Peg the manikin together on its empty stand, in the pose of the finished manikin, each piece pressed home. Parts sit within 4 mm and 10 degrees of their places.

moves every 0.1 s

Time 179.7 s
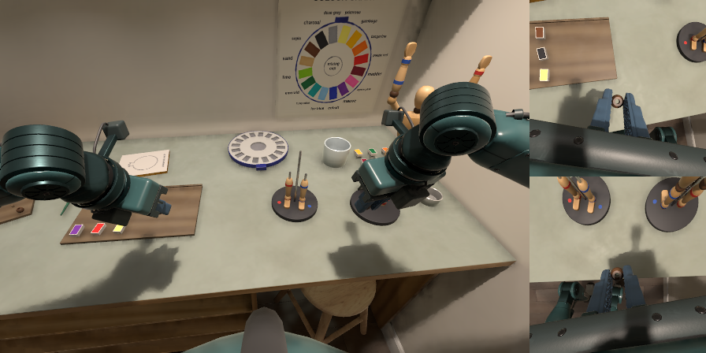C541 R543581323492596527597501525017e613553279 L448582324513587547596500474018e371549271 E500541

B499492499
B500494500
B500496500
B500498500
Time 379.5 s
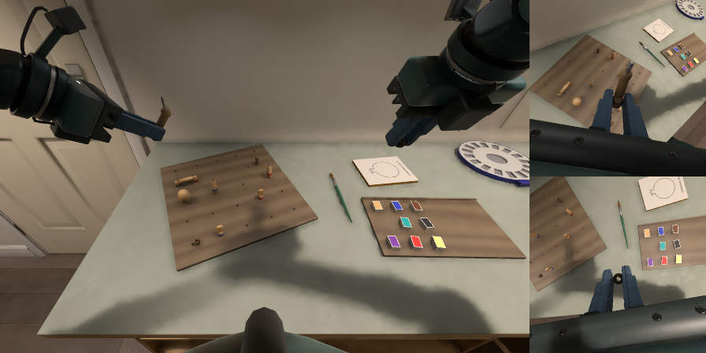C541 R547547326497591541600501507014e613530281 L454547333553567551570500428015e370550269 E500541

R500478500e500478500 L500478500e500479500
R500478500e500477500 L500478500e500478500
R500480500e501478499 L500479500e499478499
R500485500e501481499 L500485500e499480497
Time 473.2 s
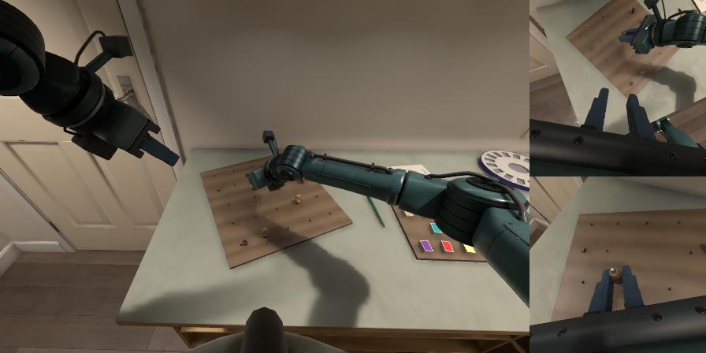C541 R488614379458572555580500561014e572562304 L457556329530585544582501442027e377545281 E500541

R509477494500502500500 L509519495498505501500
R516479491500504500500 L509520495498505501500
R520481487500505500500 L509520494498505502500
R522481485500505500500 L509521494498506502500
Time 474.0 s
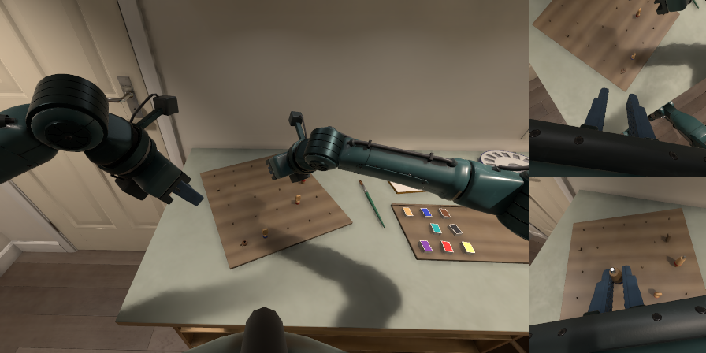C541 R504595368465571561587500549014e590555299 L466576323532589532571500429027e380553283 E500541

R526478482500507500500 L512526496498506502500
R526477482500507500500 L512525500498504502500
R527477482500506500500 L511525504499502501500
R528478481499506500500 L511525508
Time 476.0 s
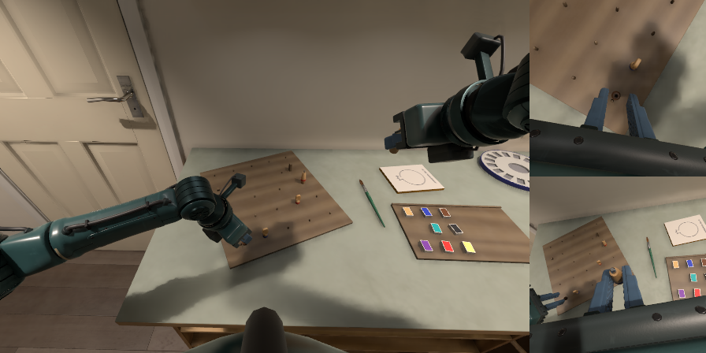C541 R553554335493571570600501509014e623536267 L485623335531591528566500425027e398575288 E500541

R515487491500504500500 L503516503
R514488491500503500500 L503516502
R509492494 L502509501
L500503500
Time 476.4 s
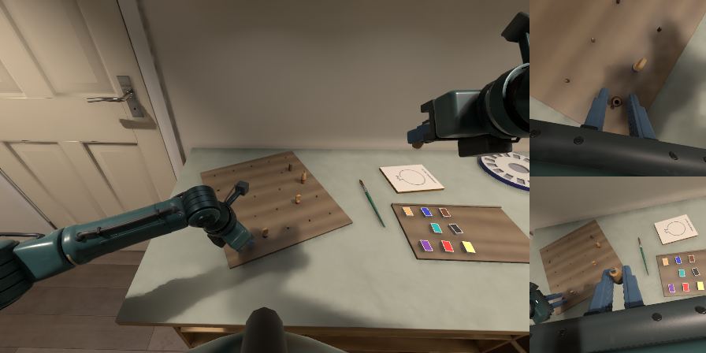C541 R558549331496571570600501505014e625535262 L486629336531591528566500425027e400578288 E500541

L500500500
hold
hold
L500501500
L500502500
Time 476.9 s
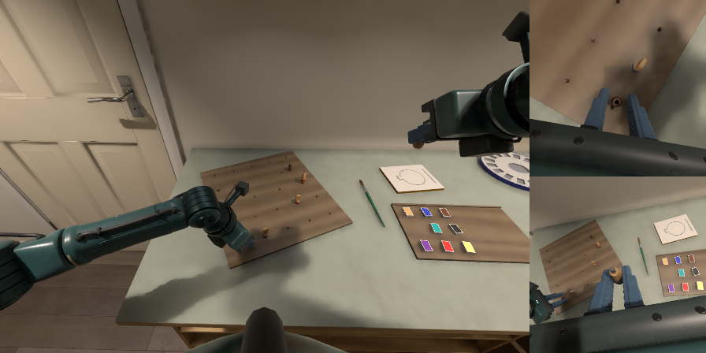C541 R558549331496571570600501505014e625535262 L486629336531591528566500425027e400578288 E500541

L500503500
L500503499
hold
hold
hold
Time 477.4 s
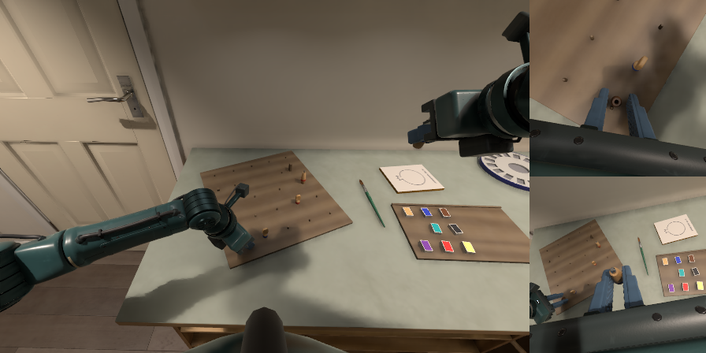C541 R558549331496571570600501505014e625535262 L486630336531591528566500425027e400578288 E500541

L499500501500500500473
hold
hold
hold
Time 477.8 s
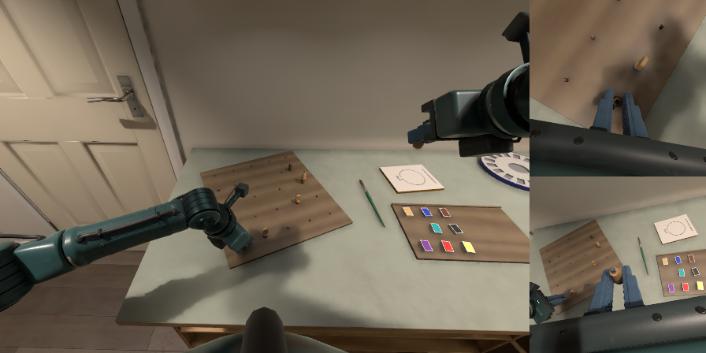C541 R558549331496571570600501505014e625535262 L486630336531591528566500425014e400578288 E500541

hold
hold
L500491499
L500481499
L500476500
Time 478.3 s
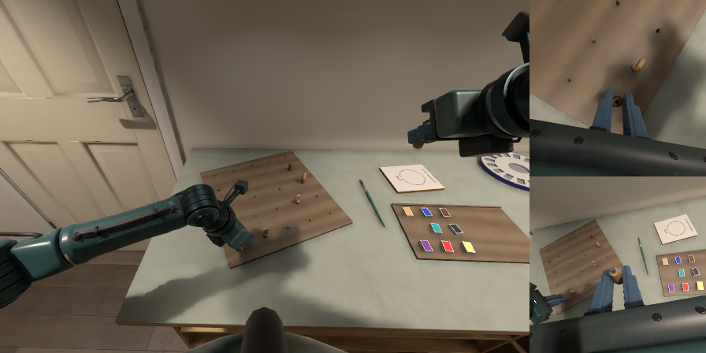C541 R558549331496571570600501505014e625535262 L486626336531591528566500425015e399577288 E500541

L500477501
L500476500e498487507
L500473500
L497471499500499500500
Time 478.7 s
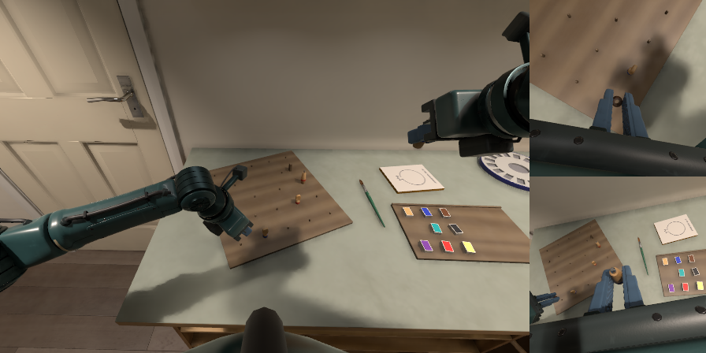C541 R558549331496571570600501505014e625535262 L486615336531591528566500425015e398572291 E500541

L492470499500498500500
L487470498500496500500
L484470498499495500500
L484469497499494500500
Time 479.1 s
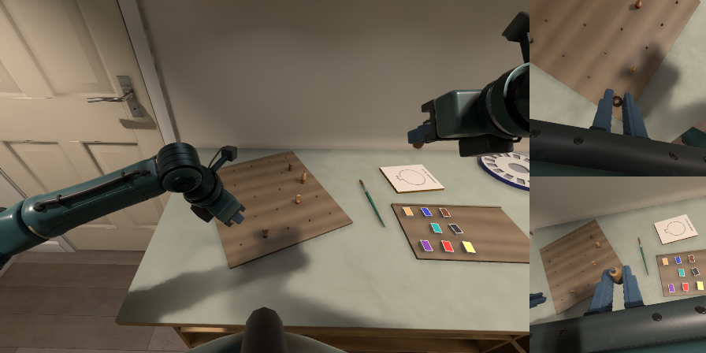C541 R558549331496571570600501505014e625535262 L481603335530591530570500429015e395567291 E500541

L484468496500494500500
L483467495500494500500
L483467495500494500500
L483466496500494500500
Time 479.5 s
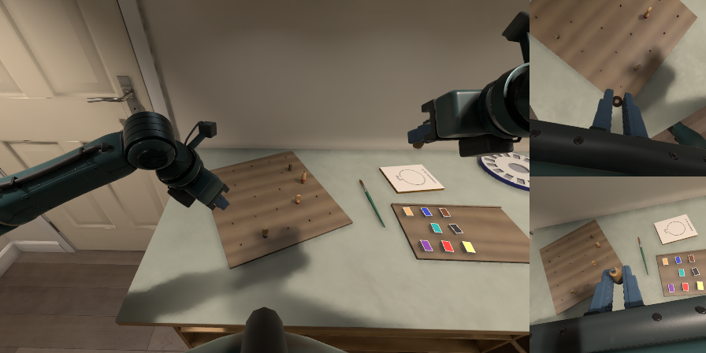C541 R558549331496571570600501505014e625535262 L474590334528591532575500434015e390560290 E500541

L483466497500494500500
L483466497500494500500
L483467497500494501500
L481468497499494501500
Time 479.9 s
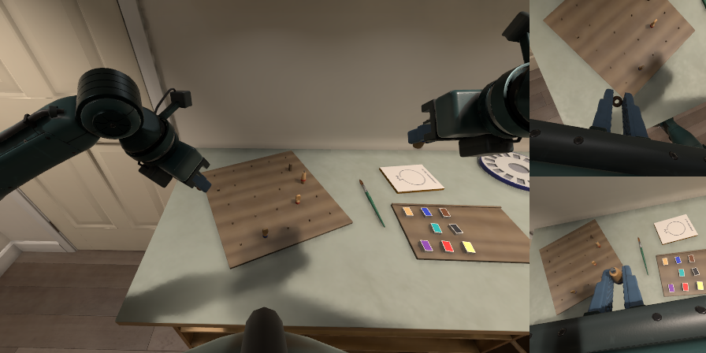C541 R558549331496571570600501505014e625535262 L466574332524591535582500442015e387554289 E500541

L481470496499495500500e491481495
L483471496500495500500
L486472496500495500500
L488475496500495500500
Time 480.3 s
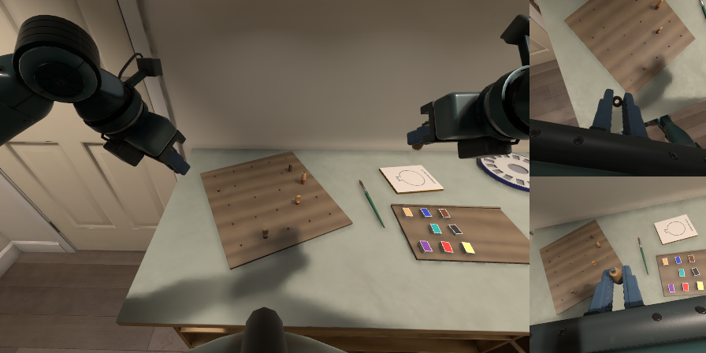C541 R558549331496571570600501505014e625535262 L460564331522591536585500448015e383547288 E500541

L488476497500495500500
L488478497500496500500
L488479497500496500500
L489480498500497500500e495484496
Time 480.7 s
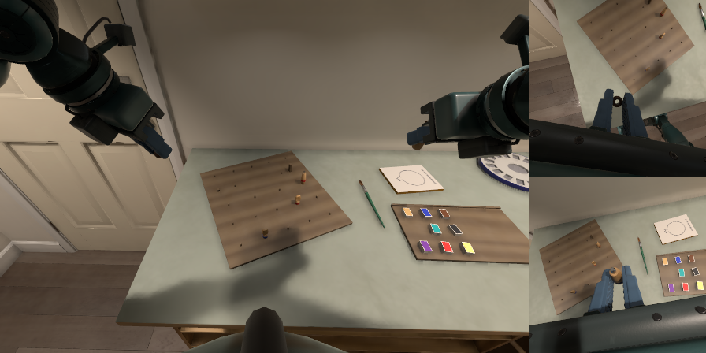C541 R558549331496571570600501505014e625535262 L454553329520591537589500454015e382543287 E500541

Re499500501 L490482498500497500500e494481495
L494488499e496487496
hold
hold
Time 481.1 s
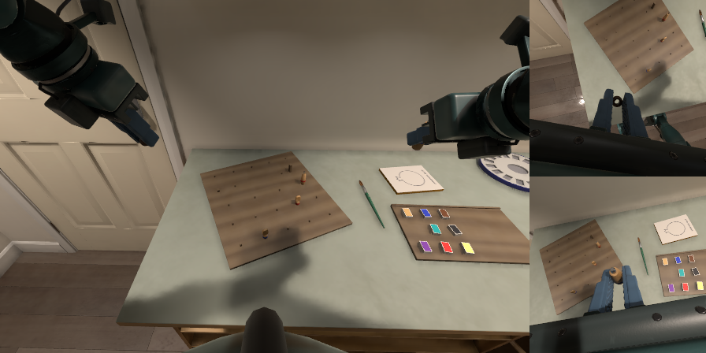C541 R558550331496571570600501505014e625535262 L451548329519591538590500456015e380538285 E500541

hold
hold
B500499500
B500497500
B500495500
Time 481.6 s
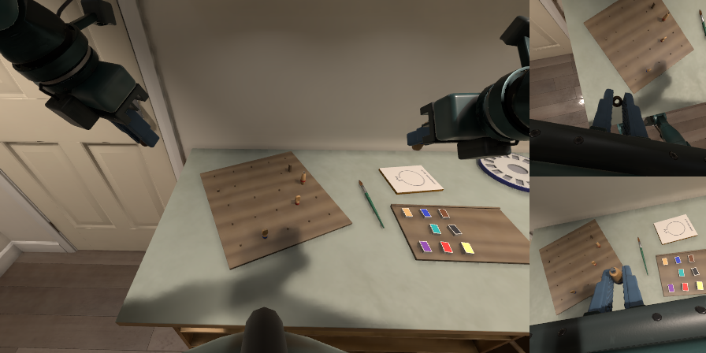C541 R558550331496571570600501505014e625535261 L452548329519591538590500456015e380538285 E500541

B500494499
B500492499
B499490499
B499488500
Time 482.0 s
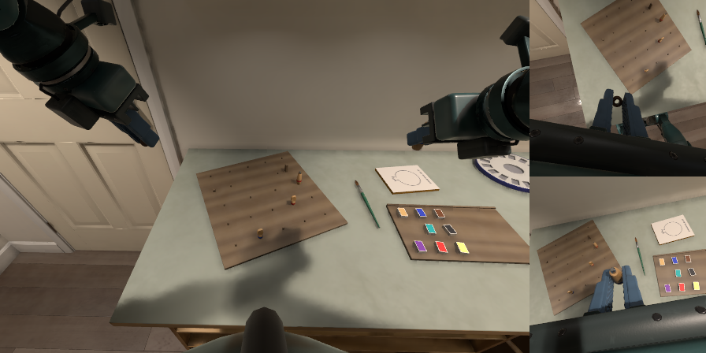C541 R558550331496571570600501505014e625535261 L452548329519591538590500456015e380538285 E500541

B500487499
B500485499
B499483499
B499481499
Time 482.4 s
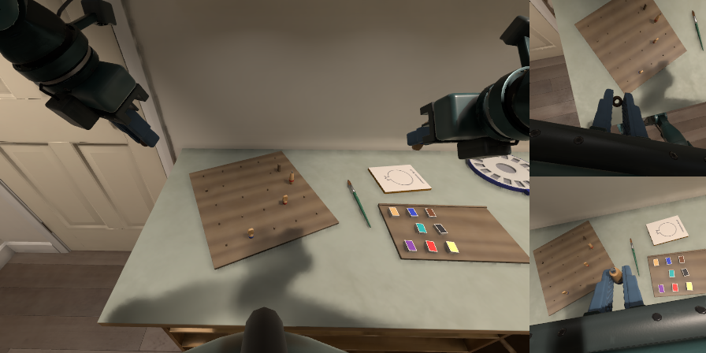C541 R558550331496571570600501505014e625535261 L452548329519591538590500456015e380538285 E500541

B499479498
B500478498
L500500500 B499476499
B499475499
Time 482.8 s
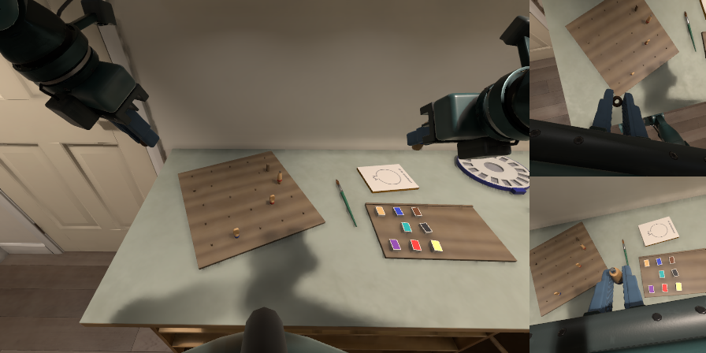C541 R558550331496571570600501505014e625535261 L451548329519591538590500456015e380538285 E500541

B499473498
B499472498
B499471498
B499470498
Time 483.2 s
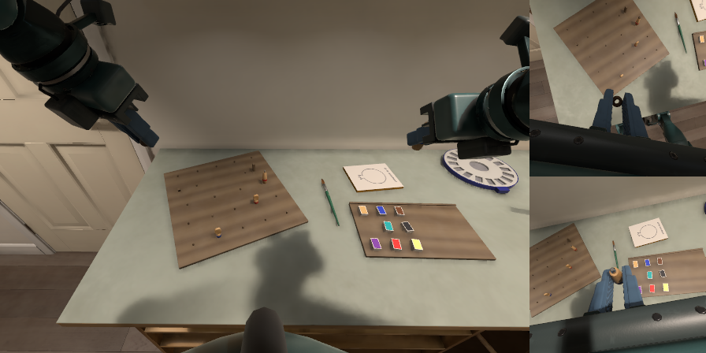C541 R558550331496571570600501505014e625535261 L451548329519591538590500456015e380538285 E500541

B499468497
B499466498
B499465498
B499465498
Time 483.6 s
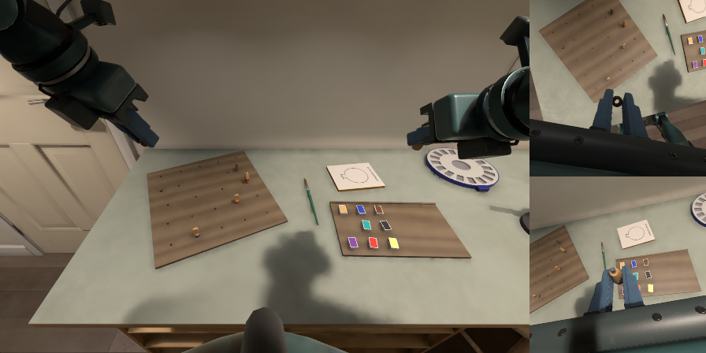C541 R558550331496571570600501505014e625535262 L451548329519591538590500456015e380538285 E500541

B499464497
B499463497
B499461497
B498461497
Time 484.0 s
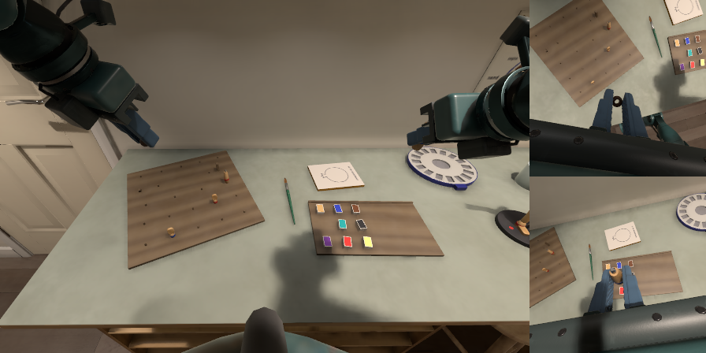C541 R558550331496571570600501505014e625535262 L451548329519591538590500456015e380538285 E500541

B498460497
B499460498
B499459498
B499459497
